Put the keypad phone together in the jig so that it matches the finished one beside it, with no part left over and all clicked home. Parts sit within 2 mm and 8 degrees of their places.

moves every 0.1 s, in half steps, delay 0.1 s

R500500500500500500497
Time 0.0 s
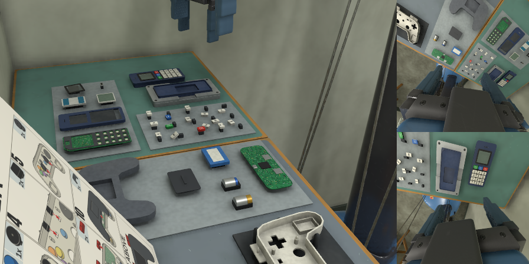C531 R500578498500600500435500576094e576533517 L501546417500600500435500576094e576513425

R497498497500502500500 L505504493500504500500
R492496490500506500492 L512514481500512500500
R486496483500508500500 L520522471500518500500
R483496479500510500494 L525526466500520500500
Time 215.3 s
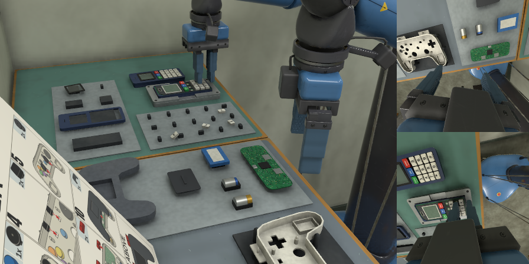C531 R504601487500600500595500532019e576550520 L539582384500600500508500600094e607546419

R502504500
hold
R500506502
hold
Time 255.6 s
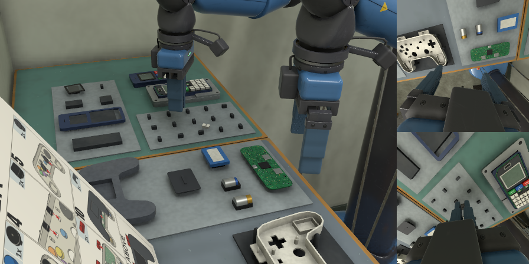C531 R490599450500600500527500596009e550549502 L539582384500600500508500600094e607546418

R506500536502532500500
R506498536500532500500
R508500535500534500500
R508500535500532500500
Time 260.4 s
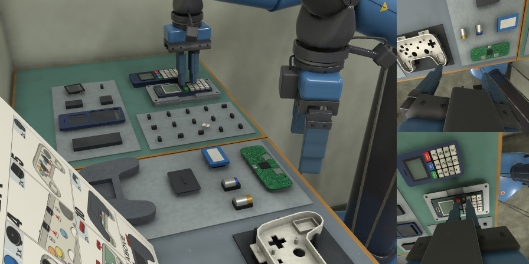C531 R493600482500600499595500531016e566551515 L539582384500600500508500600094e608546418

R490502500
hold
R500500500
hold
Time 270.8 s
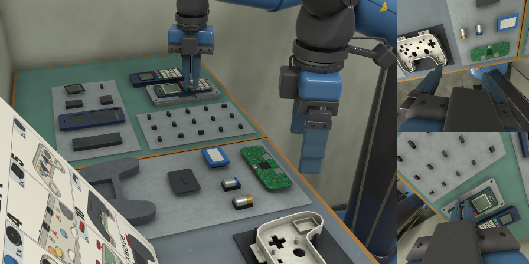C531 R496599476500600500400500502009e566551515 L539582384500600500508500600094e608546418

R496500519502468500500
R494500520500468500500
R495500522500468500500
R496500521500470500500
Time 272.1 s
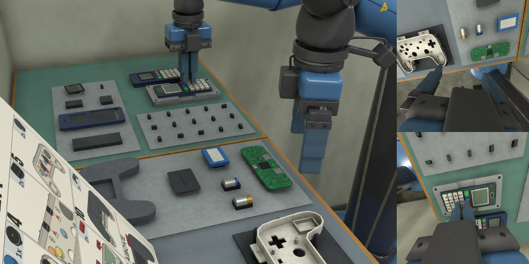C531 R494601484500600500405500469009e568551516 L539582384500600500508500600094e608546418

hold
R500502500500498500500
hold
hold
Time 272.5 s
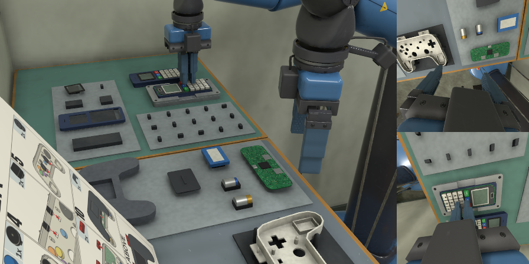C531 R494601484500600500405500468009e568551516 L539582384500600500508500600094e607546419

R500500500
R500502500
hold
R500502500
hold
R500500500
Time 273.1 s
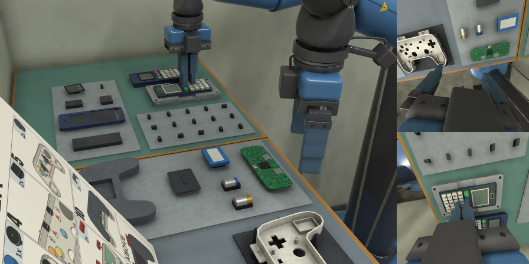C531 R494601484500600500405500468009e568551516 L539582384500600500508500600094e607546419

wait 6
R502500500
hold
hold
R502500502
hold
hold
hold
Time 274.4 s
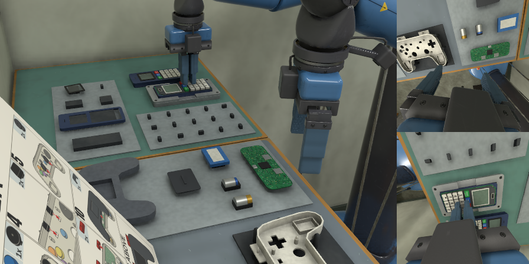C531 R495601485500600500405500468009e568551516 L539582384500600500508500600094e608546418

hold
hold
hold
R500500502500500500507
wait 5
R498496500
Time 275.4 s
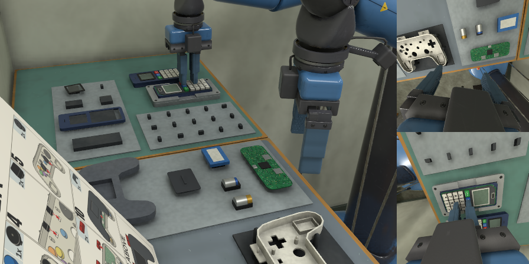C531 R495601485500600500405500468016e568551516 L539582384500600500508500600094e608546418

R496492501
R487492505
R481496506
R483502506
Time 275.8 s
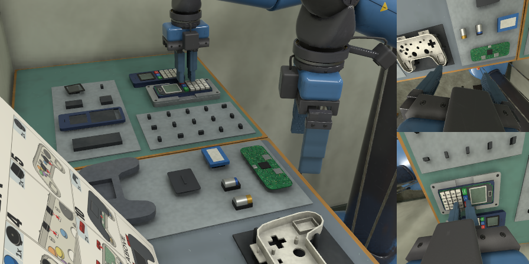C531 R492600486500600500405500468016e566551515 L539582384500600500508500600094e607546419

R489504505
hold
hold
hold
R500500500
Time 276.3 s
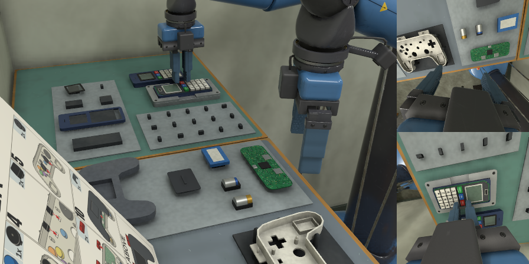C531 R491601486500600500405500468016e565551514 L539582384500600500508500600094e607546419

R500502500
hold
R500502502
R500504500
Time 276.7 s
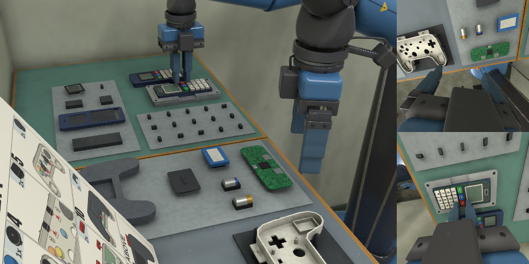C531 R491601486500600500405500468016e565551514 L539582384500600500508500600094e608546418

R500504500
R500502500
R500504500
R500506500
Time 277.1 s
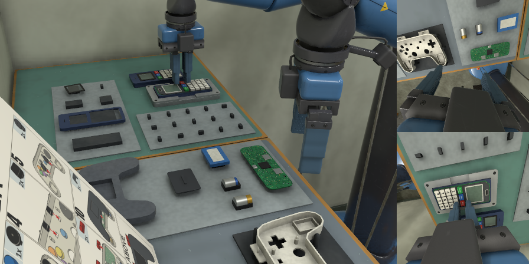C531 R491602486500600500405500468016e565551514 L539582384500600500508500600094e607546419

hold
R500508500
hold
R500510500
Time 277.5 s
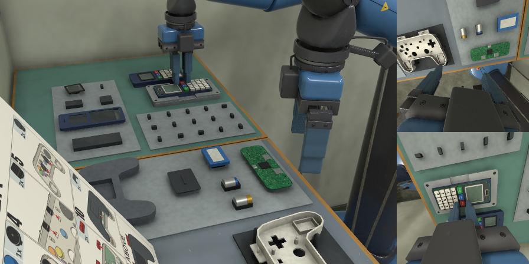C531 R491602486500600500405500468016e565551514 L540582384500600500508500600094e607546419

R500512500
R498500500
R500500500
hold
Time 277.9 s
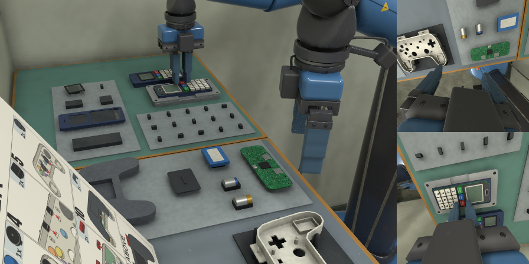C531 R490602486500600500405500468016e565551514 L539582384500600500508500600094e608546418

hold
hold
hold
R500488498500502500500
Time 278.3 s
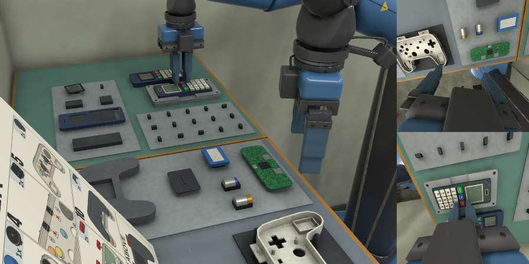C531 R490601486500600500405500468016e565551514 L539582384500600500508500600094e607546418

R497476495500504500504
R485478487500516500500
R475490479500528500510
R470496474500530500500
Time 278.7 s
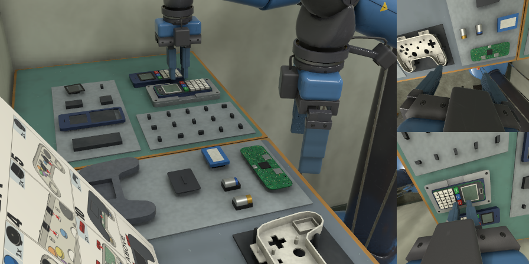C531 R487598483500600500402500480026e561551513 L539582384500600500508500600094e607546418

R470498474500530500506
R470500474500532500500
R470500474500532500506
R470498474500532500500
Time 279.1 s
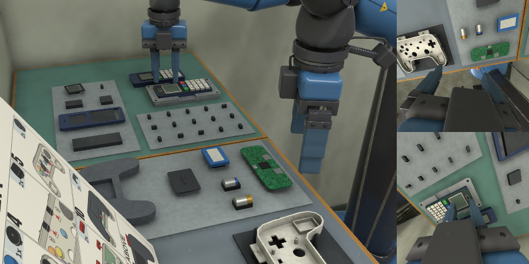C531 R480598477500600501400500504038e553550509 L539582384500600500508500600094e607546418

R470498474500532500506
R470500474498532500500
R470498474498532502506
R472498475500530500500
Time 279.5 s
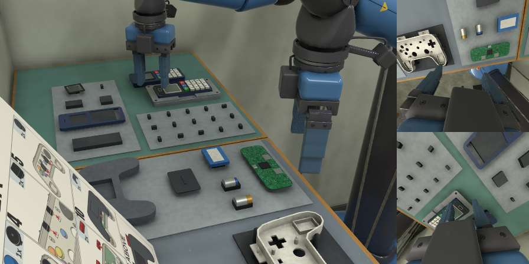C531 R474598471500600500404500529050e546549505 L539582384500600500508500600094e607546419

R472498475500530500506
R470498474500532500500
R469500472500532500506
R469500472500530500500
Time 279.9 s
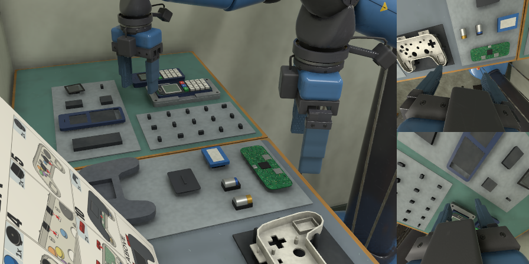C531 R467598465500600500414500551062e538546501 L539582384500600500508500600094e607546419

R470498474500530500506
R470498474500532502500
R470500474498532502504
R470500474498532500500
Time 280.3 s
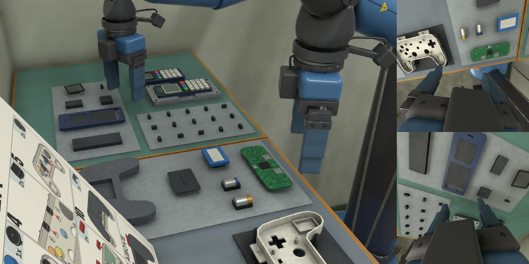C531 R460598459500600500429500571072e531543497 L539582384500600500508500600094e607546419

R470498476500530500500
R470498474500530500500
R472500473500532500500
R470498474500532500500
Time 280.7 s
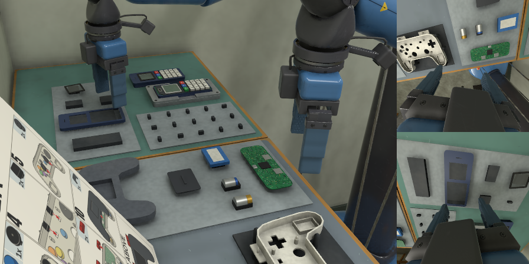C531 R453598454500600500449500586072e523538492 L539582384500600500508500600094e607546419

R470500474500530500500
R470508474498526502500
R472516475498520502500
R482524485500512500500
